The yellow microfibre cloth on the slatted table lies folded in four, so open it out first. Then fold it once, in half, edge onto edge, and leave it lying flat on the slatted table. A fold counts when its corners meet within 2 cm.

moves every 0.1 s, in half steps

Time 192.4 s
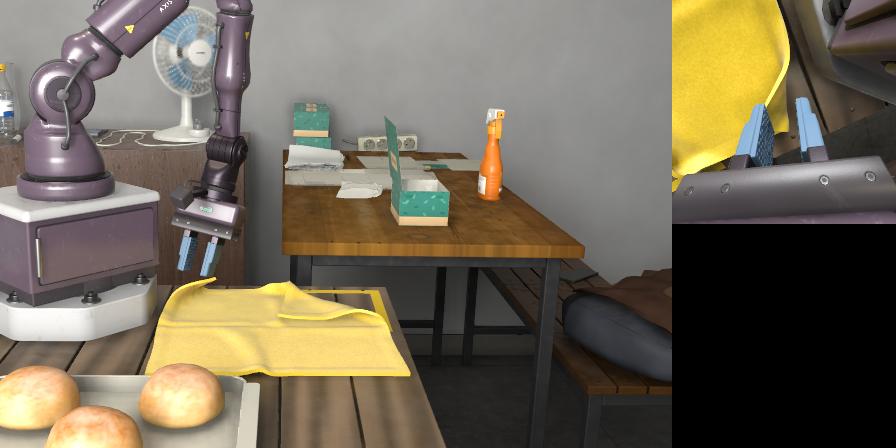C514 R451590551478594475403482516025e460470550

R523452491515476511500
R545470480517464502500
R565488471519454494500
R577496466521450491500
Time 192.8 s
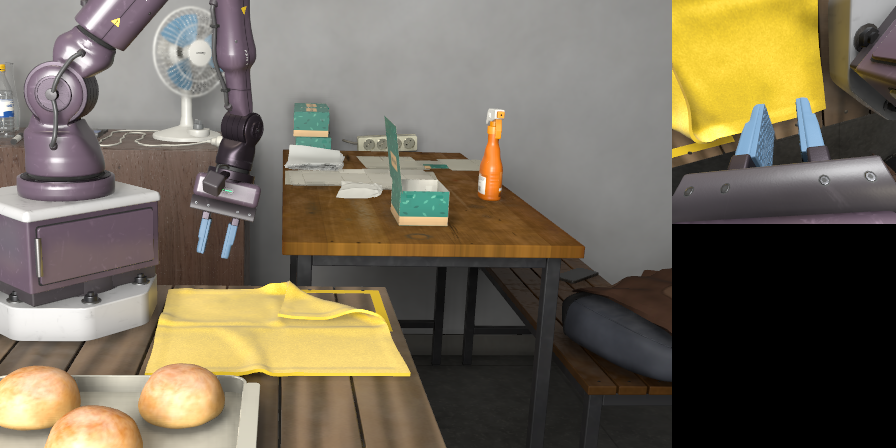C514 R460583547482596481403479488025e457464537

R580500464520448489500
R582502463520448489500
R582502465520450489500e507514429
R582500465520450489500e504520419
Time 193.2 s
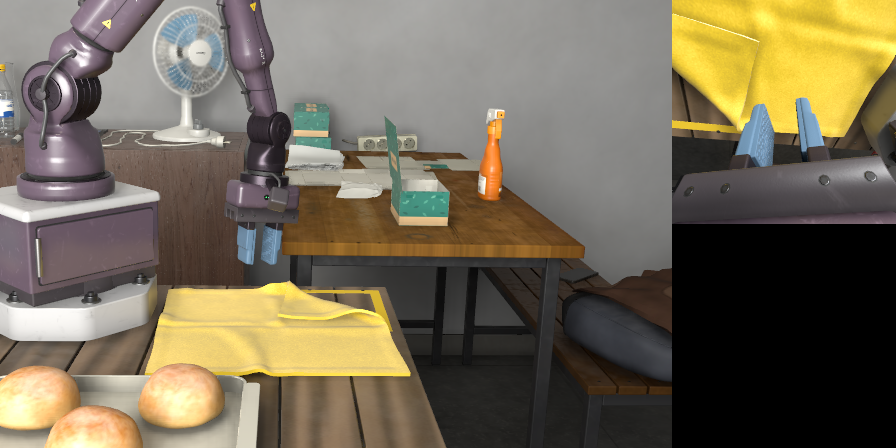C514 R477583539494599492413491451025e458466523

R575500467518452490500
R547500479511470493500
R517500492503488497500
hold
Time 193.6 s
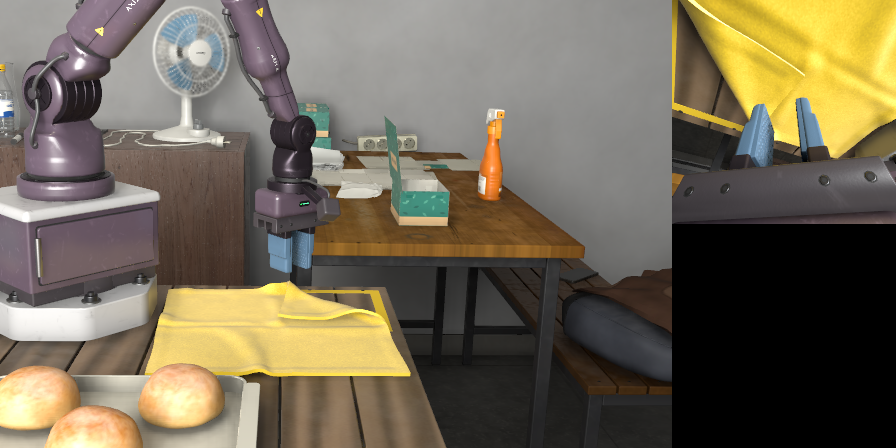C514 R488583534500600500427500432025e458469512

hold
R502528500500500500500
R503556495500498500500
R501564494
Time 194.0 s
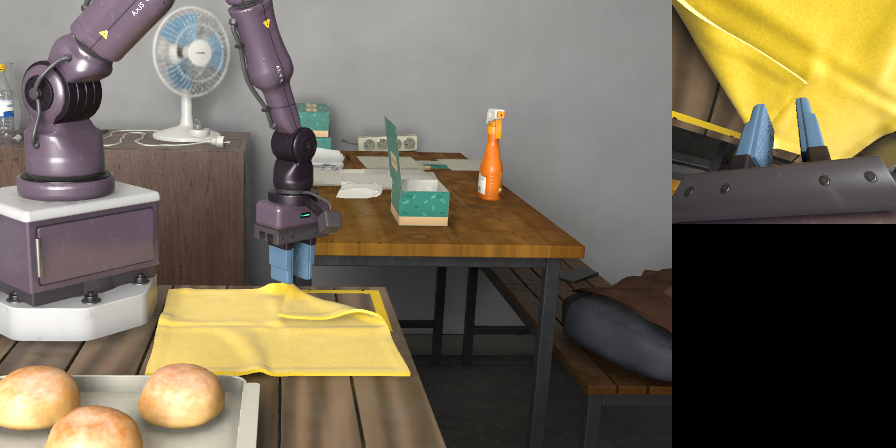C514 R488589534500600500427500431025e462473514

R501556496500498500500
R502546498
R500534500
R500518500
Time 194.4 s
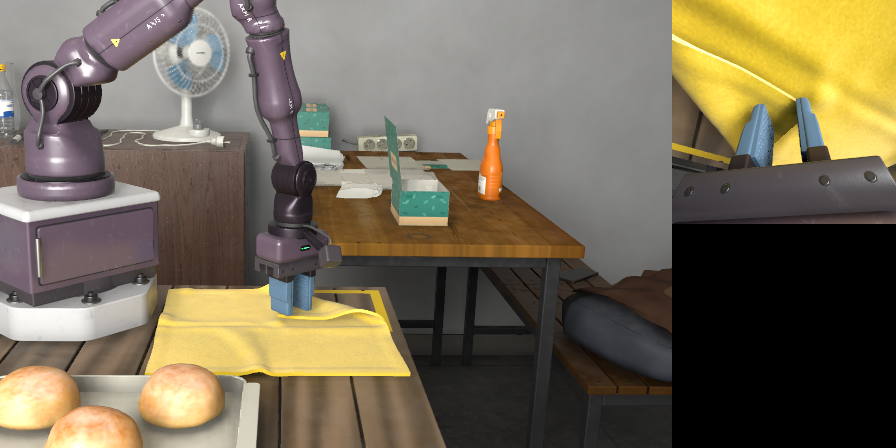C514 R488599533500600500428500431025e469480517

hold
hold
R500500500500500500495
hold
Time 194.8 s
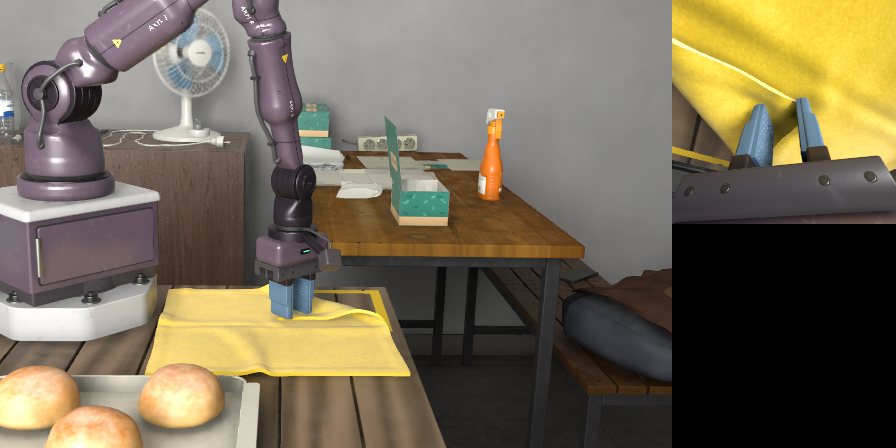C514 R488600533500600500428500431025e470480518

R500502500500500500496
hold
hold
R500500500500500500495
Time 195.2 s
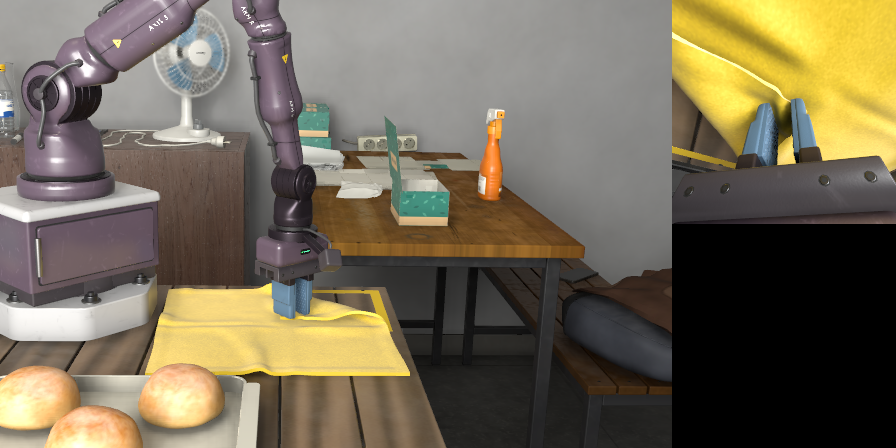C514 R488600533500600500428500430016e470480518

hold
R498502498500500500497
hold
hold
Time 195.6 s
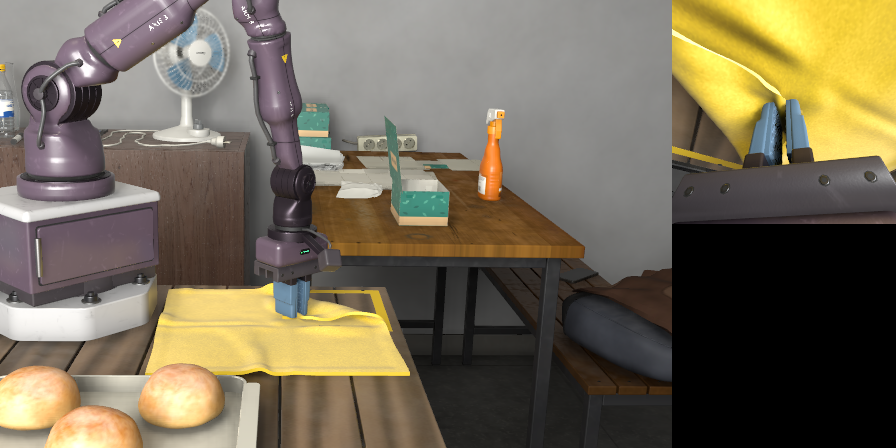C514 R488600533500600500428500430008e470480518

hold
R500502500500500500497
hold
hold
hold
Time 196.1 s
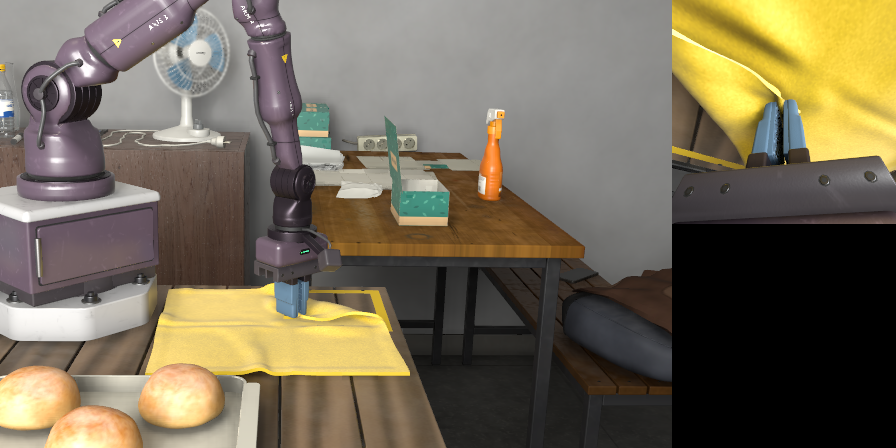C514 R488600533500600500428500430004e470480518

R500502500500500500497
hold
R503490503
R508470508500500500504
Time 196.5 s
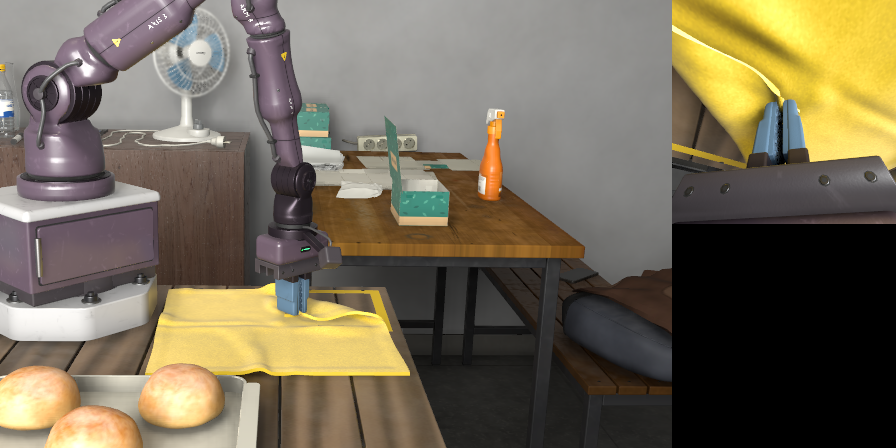C514 R488599534500600500428500430004e469479518

R513456511e476478475
R513450513
R510462510
R505482505
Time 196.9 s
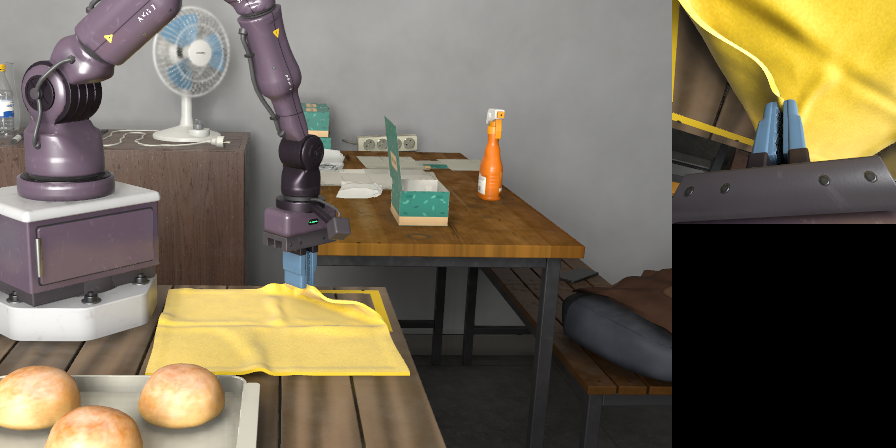C514 R491589536500600500428500430004e464474514

hold
hold
R518480515495500505500
R538460531490498510500
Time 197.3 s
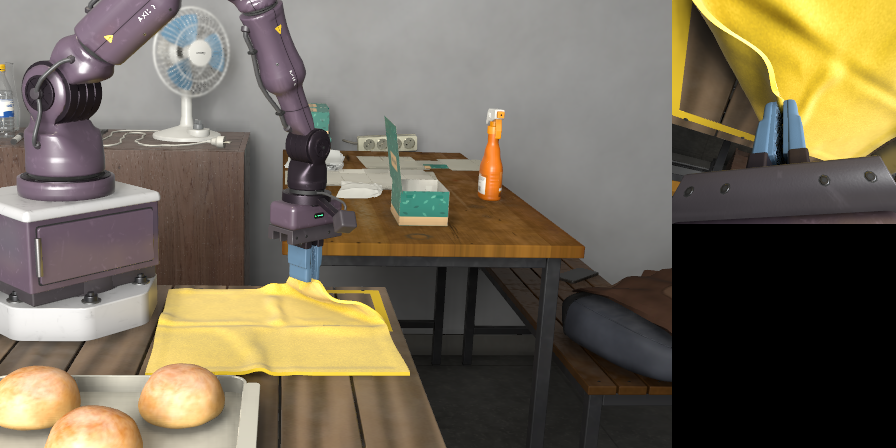C514 R494586538498600498428497430004e464474514

R546462541487496513500
R549478544485494516500
R550496548483494516500
R549510546481494517500
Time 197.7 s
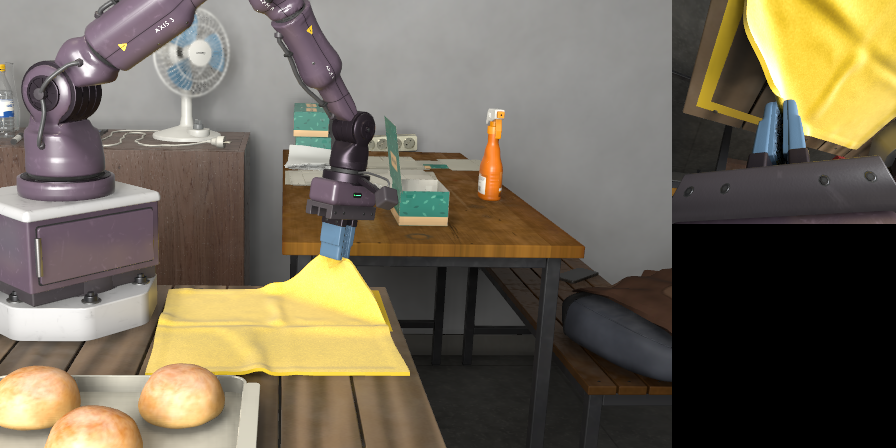C514 R504583548487598486432481429004e469479521

R546524541482494518500
R541534536484494518500
R531540530487496513500
R526542523490498508500e527562531
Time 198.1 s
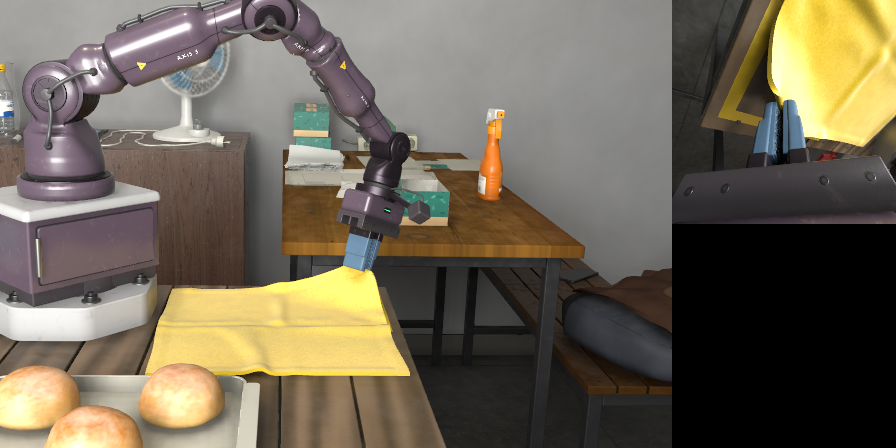C514 R512589554476594475438466430004e479493531

R520540516495498503500
R515534513498498502500
R510520508
R505508503
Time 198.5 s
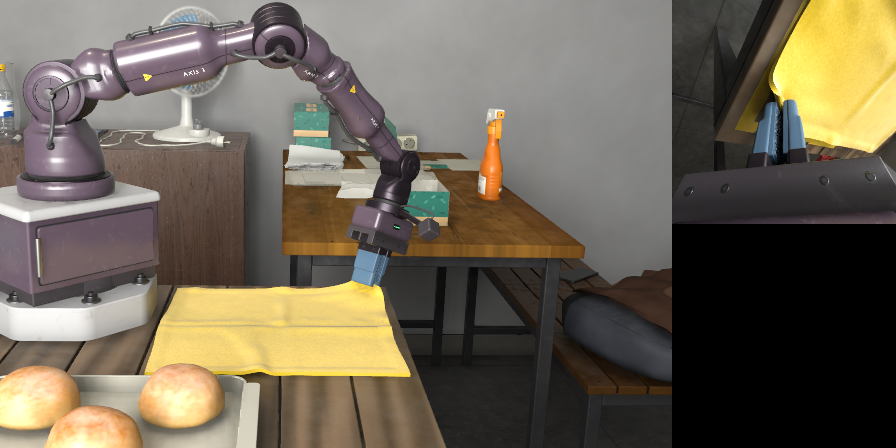C514 R515596557474593473439463430004e482502535

hold
hold
R500496500498500500522
R500494500
R500494500500500500500
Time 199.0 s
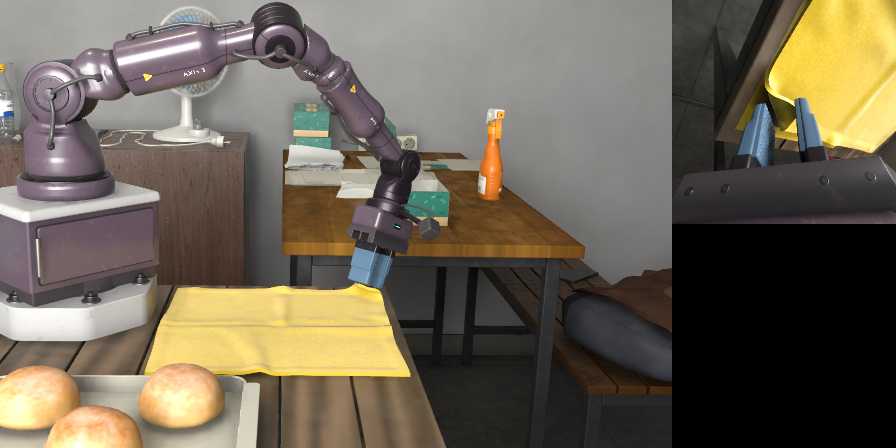C514 R515595557474593472439462430026e482502535

R500492500502498500500
R500474502509490496500
R500456502518482490500
R498450502522474489500
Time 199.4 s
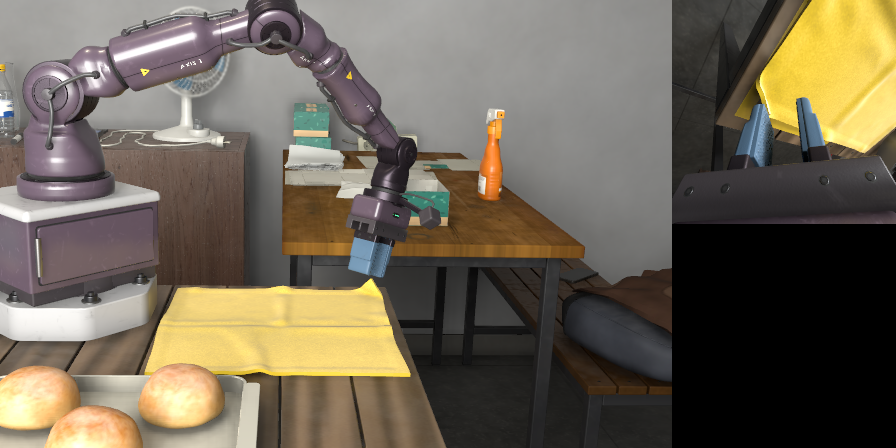C514 R515590558480595477443470423026e480496532

R495454503522468489500
R490468502521460491500
R486484501519454494500
R484494500517450494500e485482462
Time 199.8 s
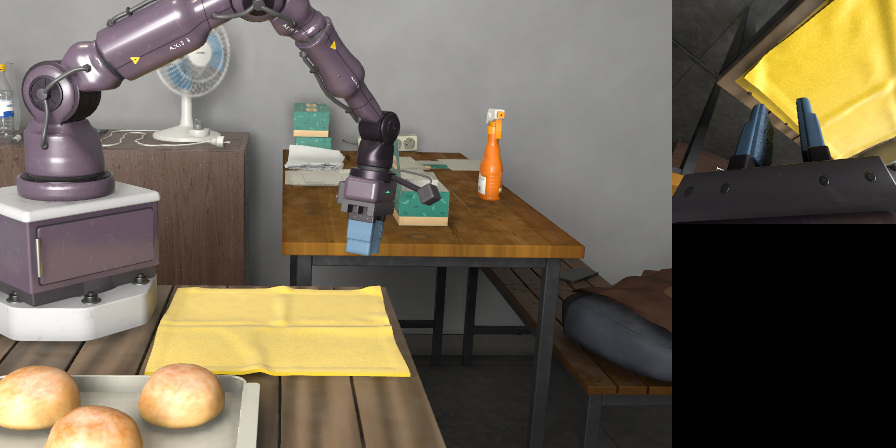C514 R513583558491599488467486407026e475487525

R482494500517450492500e485484460
R480496500517450492500e483486463
R480496500515454493500e484488467
R487498499509470496500
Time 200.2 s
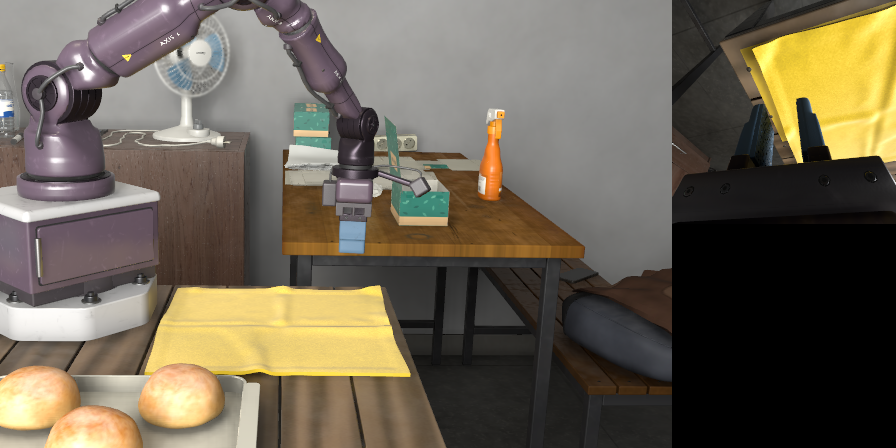C514 R509582558500600499502499400026e472484517

hold
R498500500
hold
R500504502
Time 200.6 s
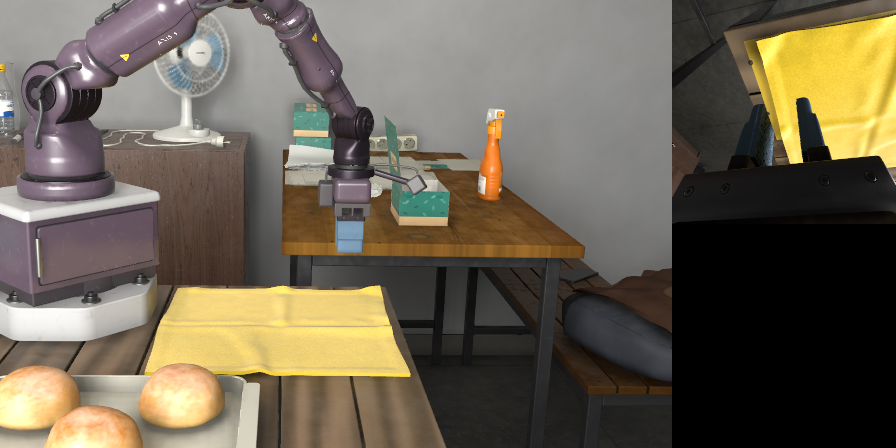C514 R508582558500600500507500400026e471483515

R505524503
R507544503
R509554504
R509554504
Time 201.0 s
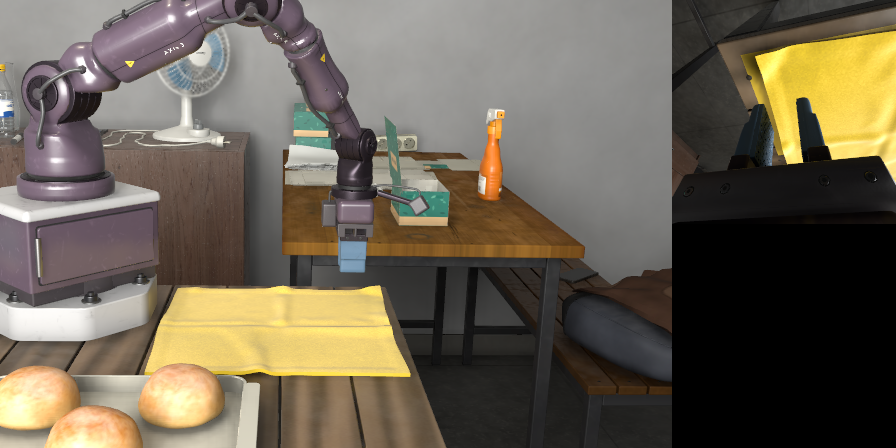C514 R510591559500600500507500400026e475489518

R507548505
R505540503
R502532502
R500526500
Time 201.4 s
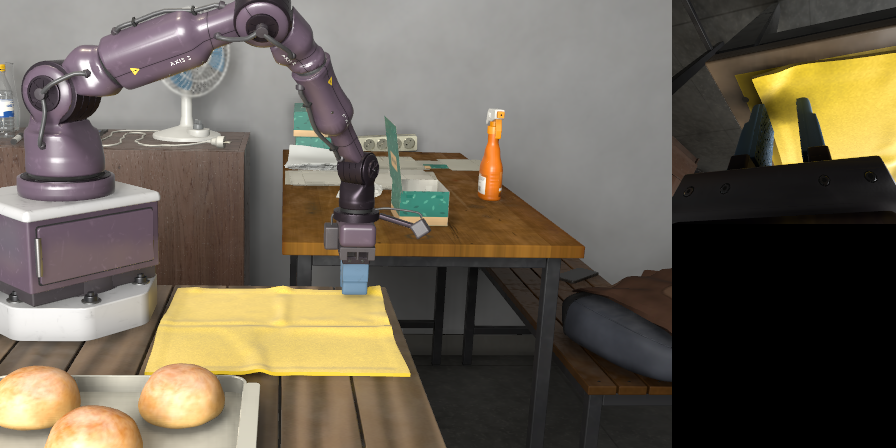C514 R511600559500600500507500400026e478495520

R500516500
hold
hold
R500502500500500500495
hold
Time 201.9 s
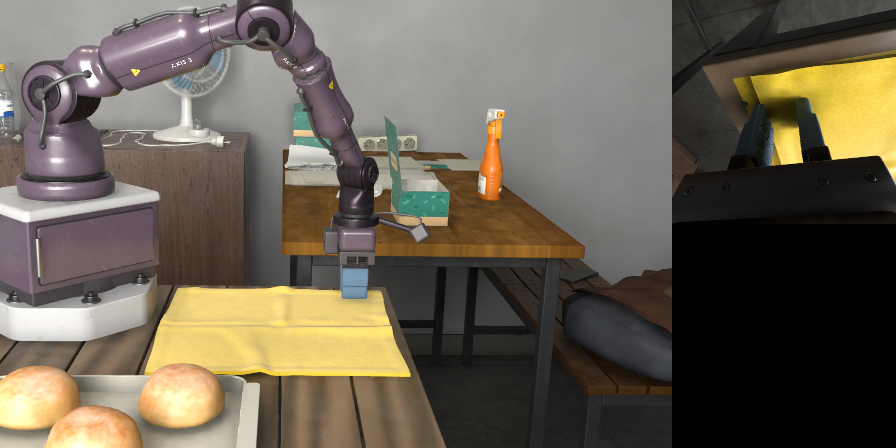C514 R511601560500600500507500400024e479496521

hold
R500502500500500500495
hold
hold
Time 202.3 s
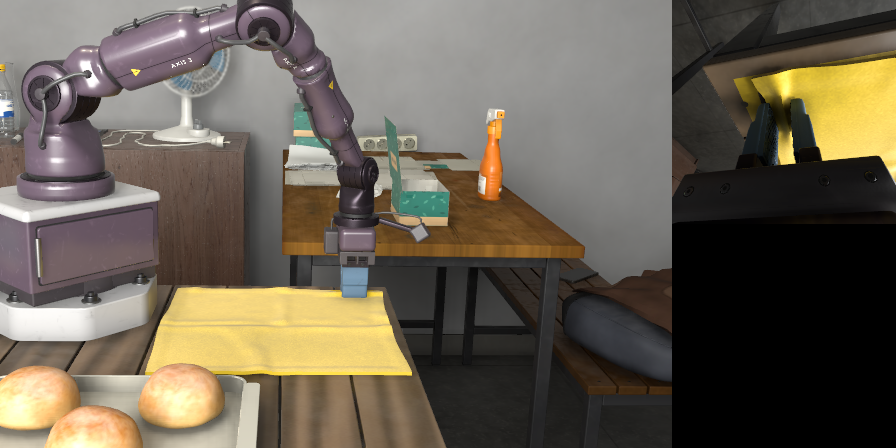C514 R511601560500600500507500400016e479496521

R500502498500500500495
hold
R500504500500500500497
hold
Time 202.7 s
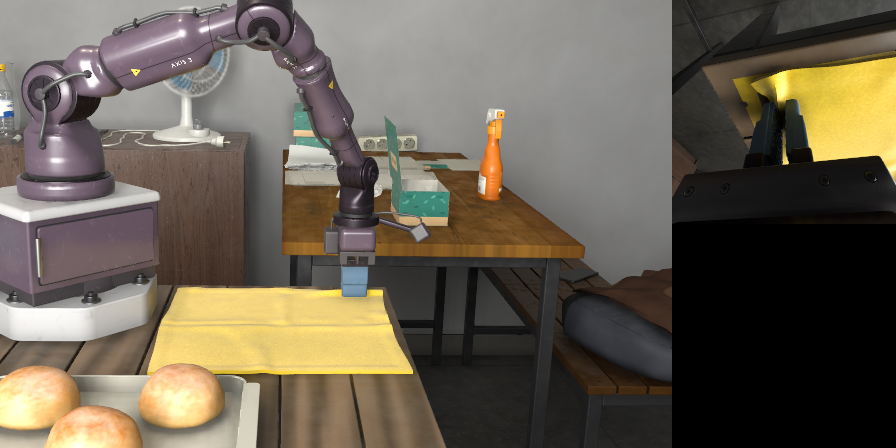C514 R511601559500600500507500400008e479496521

hold
hold
R500504500500500500497
hold
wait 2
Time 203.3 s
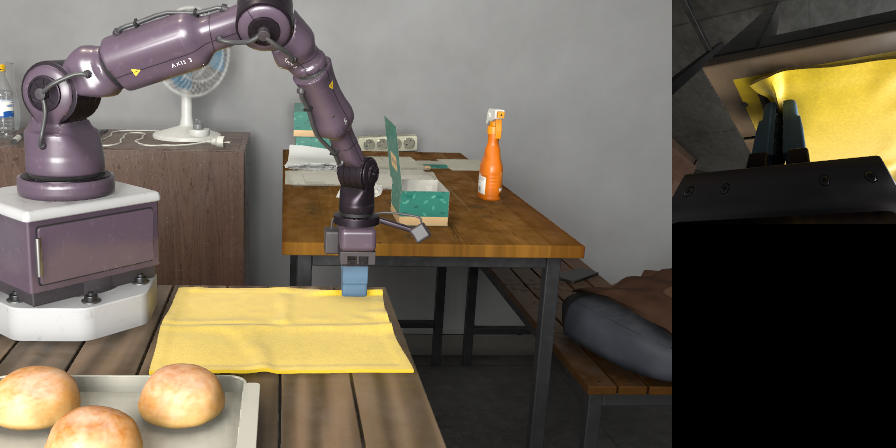C514 R511601559500600500507500400004e479496521

R500504500500500500497
hold
R499492496
R500470490500500500504e489482480
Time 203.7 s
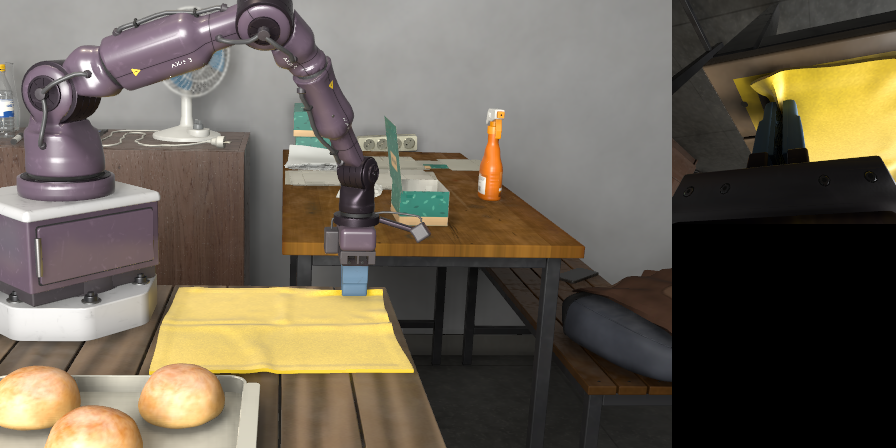C514 R511600559500600500507500400003e479496520

R500452484
R500446484
R501458487
R501480494
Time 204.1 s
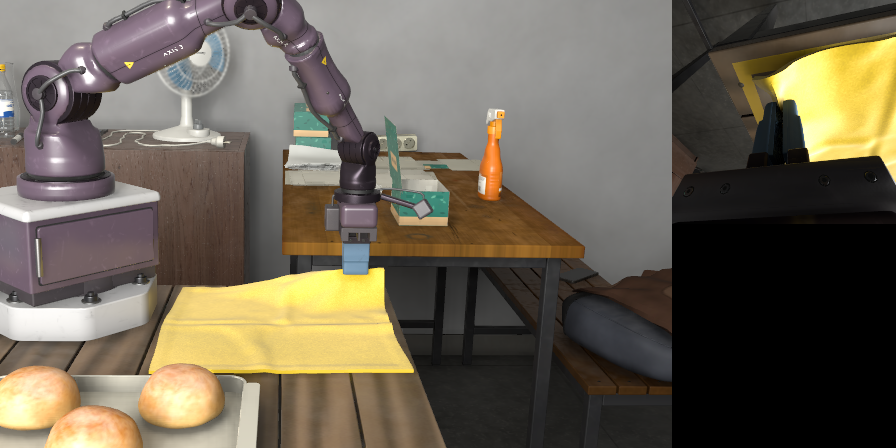C514 R511590556500600500507500400004e475489516

hold
hold
hold
hold
R503468475
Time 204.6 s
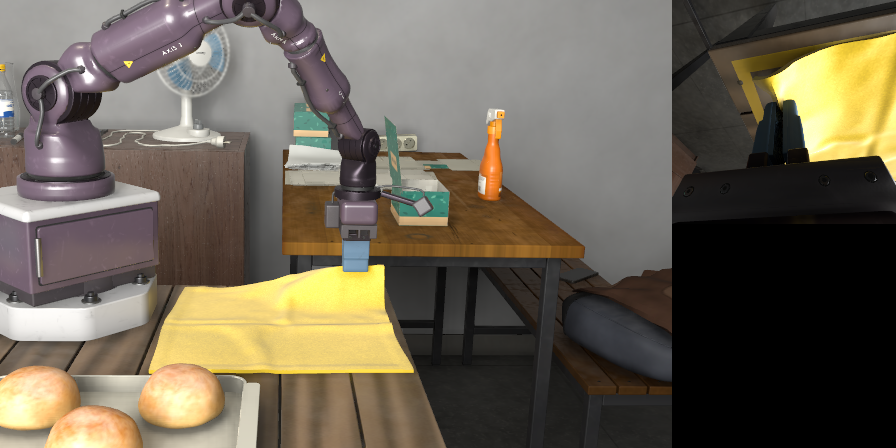C514 R511590556500600500507500400004e475489516

R504438446
R507428429
R506436425
R506446419
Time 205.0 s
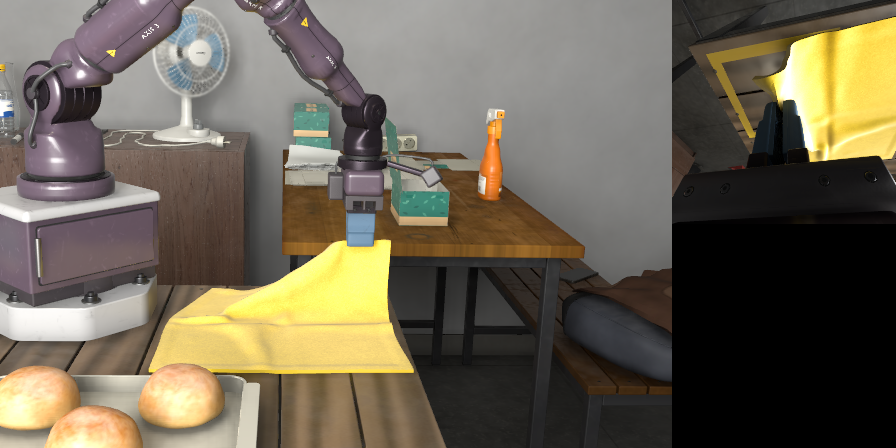C514 R512574540500600500507500400004e466480507

R507458412502500502500e456486442
R506474408513500501500
R506490406523502503500
R506506408531502503500
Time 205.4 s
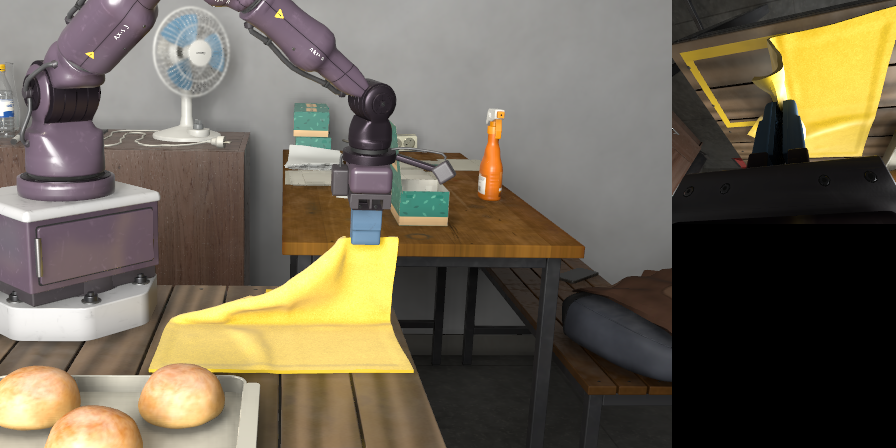C514 R514570520499599512507512401004e456480492

R507520412537500502500
R508534418544500503500
R506546425546500502500
R504554436542500503500
